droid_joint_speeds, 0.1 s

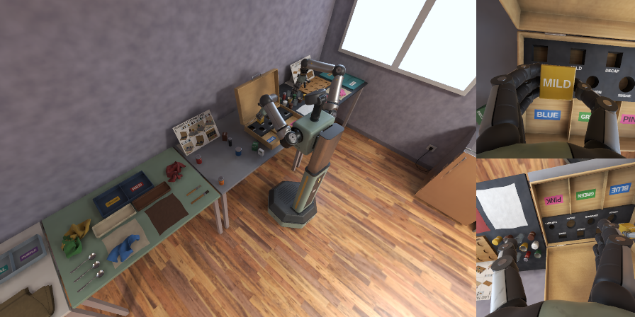R joints -20 146 27 92 -81 51 31, 498 -373 433, 0 0 -100, 0 100 0, 126, tips 0 -75 145, 23 74 147, 0 74 147, -23 74 147. L joints 121 -1 -129 88 -53 10 -86, 629 -9 196, 37 3 -93, 8 -100 0, 45, tips 0 33 145, 23 -29 147, 0 -29 147, -23 -29 147. Torso joints 734. Base. Camera -627 1256 1618, 52 -40 -76, -62 -79 -1

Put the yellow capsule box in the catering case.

[0.00, -0.01, 0.01, 0.02, 0.01, -0.01, 0.02, 0.00, 0.000, 0.000, 0.000, 0.000, 0.000, 0.000, 0.000, 0.000, 0.000, 0.000, 0.000, 0.000, -0.55, -0.33, 0.24, -1.01, -0.33, 0.00, -0.53, 0.76, 0.000, 0.000, 0.000, 0.000, 0.000, 0.000, 0.000, 0.000, 0.000, 0.000, 0.000, 0.000, 0.005, 0.000, 0.000, 0.00]
